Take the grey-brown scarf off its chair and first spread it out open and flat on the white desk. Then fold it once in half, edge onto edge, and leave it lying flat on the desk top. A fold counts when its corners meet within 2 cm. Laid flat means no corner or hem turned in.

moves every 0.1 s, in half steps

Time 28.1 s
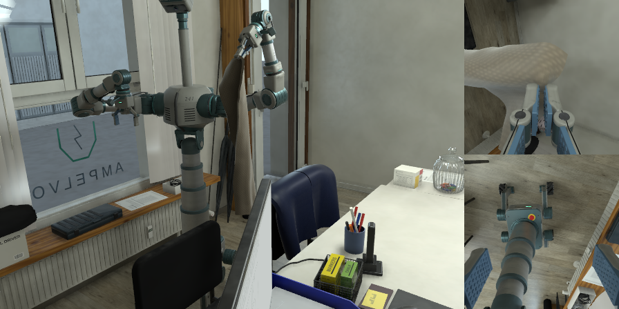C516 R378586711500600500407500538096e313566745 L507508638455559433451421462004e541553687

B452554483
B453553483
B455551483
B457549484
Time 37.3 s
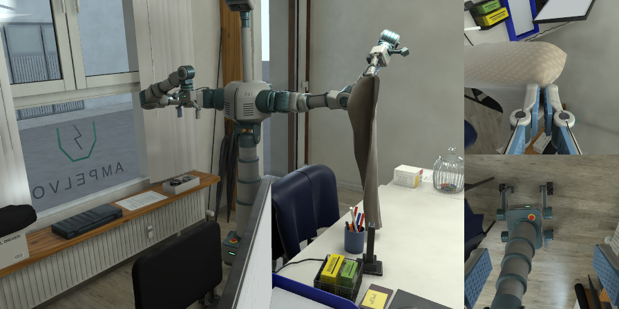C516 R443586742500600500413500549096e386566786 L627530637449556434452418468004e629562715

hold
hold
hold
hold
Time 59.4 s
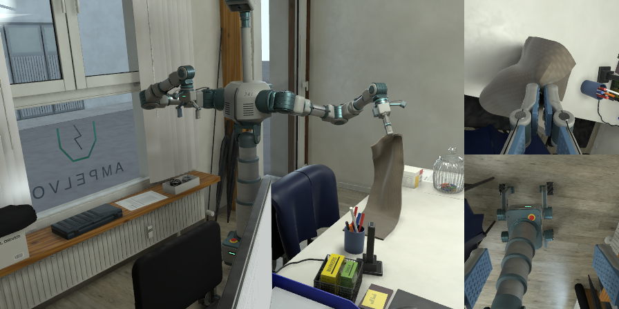C516 R443586742500600500413500549096e386566786 L676604706510583445474449418004e639601797

L538558548506506499500e470606445
L538558548504506499500e465596436
L536560547504506499500e465580436
L534562545504508499500e469564439
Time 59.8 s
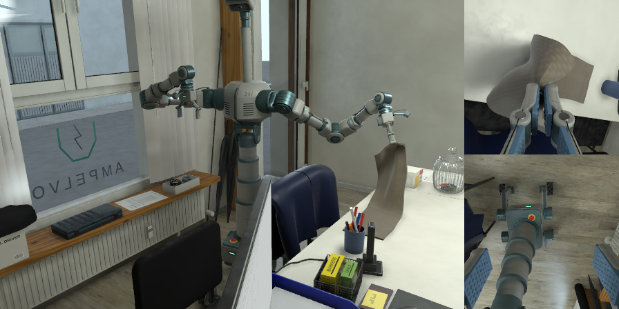C516 R443585742500600500413500549096e386566786 L685618716508584447469451418004e632622785

L533564543504508499500e472550446
L533564543502506498500e474540452
L533564543502506498500e478528463
L533564543502508498500e486518475
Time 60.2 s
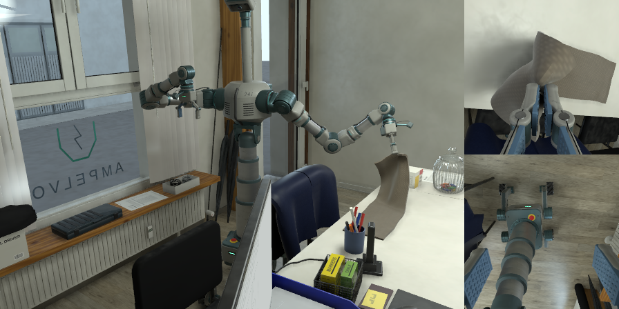C516 R443586742500600500413500549096e386566786 L692633725504585447464452420004e626631775

L533564543502508498500e491512484
L533564543500506498500e495506493
L533564543500506498500e500500500
L531566540500508500500e505494507
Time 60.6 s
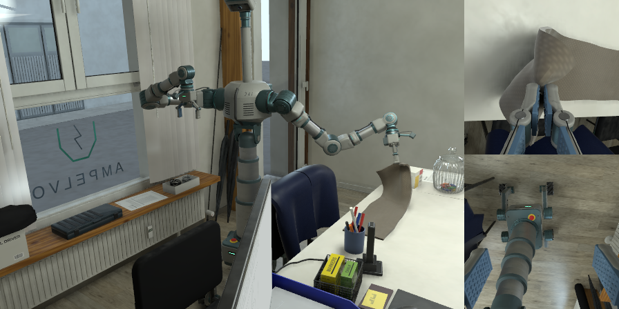C516 R443585742500600500413500549096e386566786 L698649733501585447459452423004e625633773

L529568540498508500500e508490514
L528570536496506501500e512486514
L526572533496506501500
L526572533498508500500
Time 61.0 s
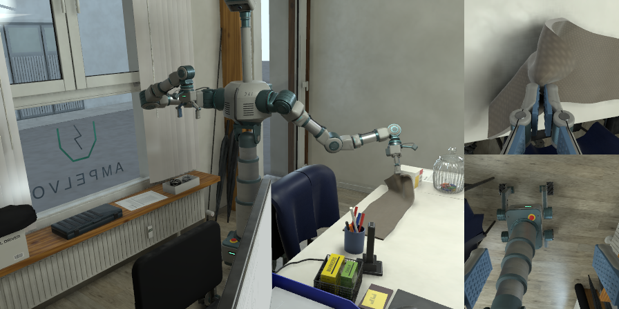C516 R443586742500600500413500549096e386566786 L704666740495583444455448427004e627630775

L525570531500508498500
L523574529510508492500
L519570526517508487500
L513540517514504488500
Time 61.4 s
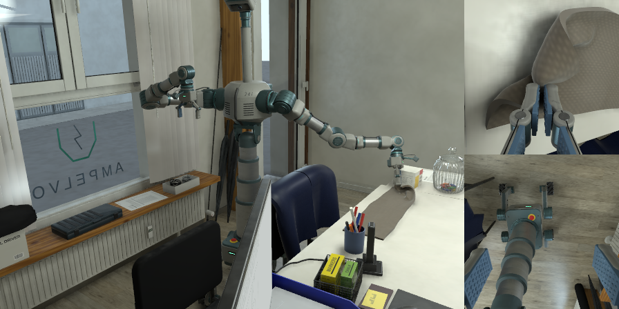C516 R443585742500600500413500549096e386566786 L708683745494586449447454429004e632624776

L506510509
hold
L502494502
hold
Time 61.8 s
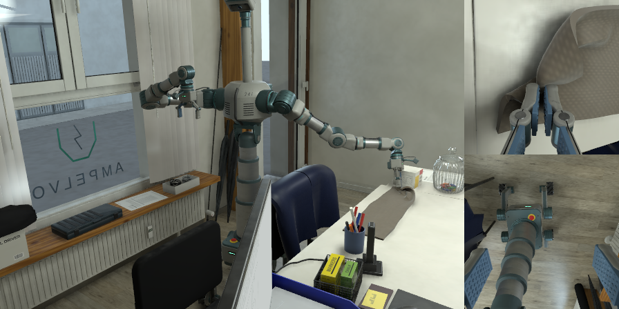C516 R443586742500600500413500549096e386566786 L709684746496588452446458427004e632624776

hold
hold
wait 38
L510494500500494498500
L521492496503486496500
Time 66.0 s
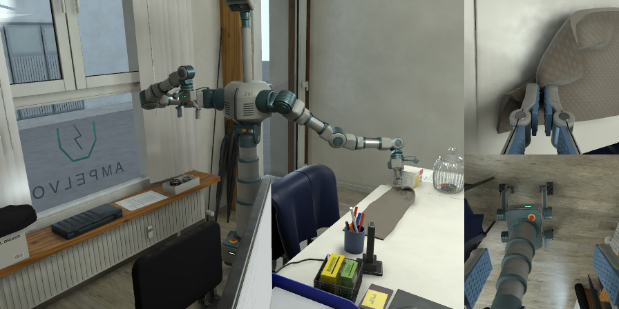C516 R443586742500600500413500549096e386566786 L710684746498588452447458426004e632624776

L525490495505482497500
L525492495505482497500
L523494494505484497500
L521498496505486497500
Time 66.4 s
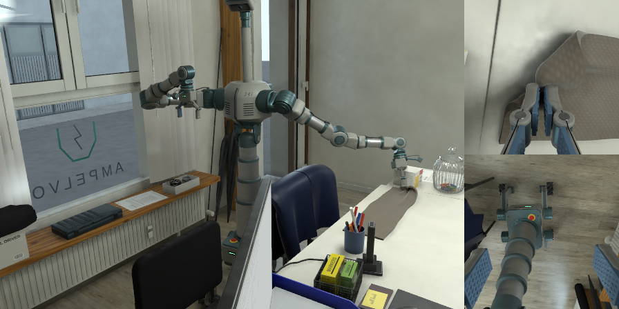C516 R443586742500600500413500549096e386566786 L716683744505589455457462418004e634621774

L522498494503486496500
L519500495502486498500
L511498498502490498500
hold
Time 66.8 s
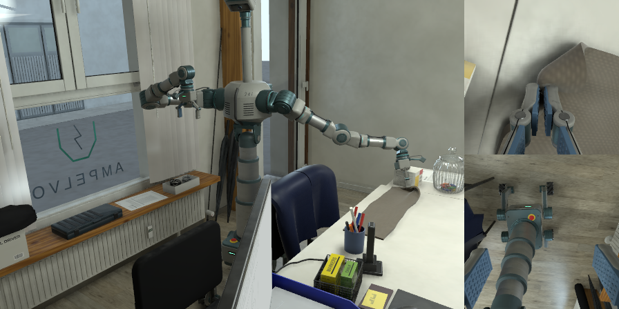C516 R443586742500600500413500549096e386566786 L720684743510590458464464414004e636619771

hold
hold
hold
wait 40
L502498502505496497521
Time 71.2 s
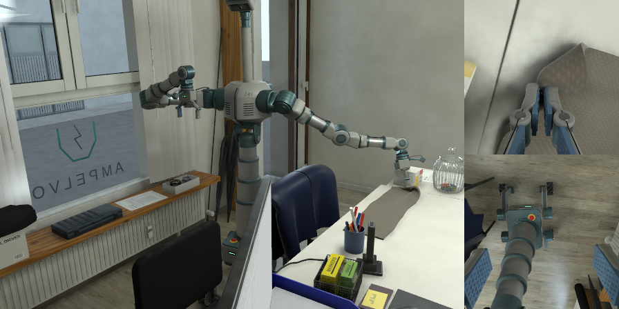C516 R443586742500600500413500549096e386566786 L720684743511590458464464414004e635620772

L506502499511492494500
L511504496516492491500
L517502495517492487500
L522500494515492487500
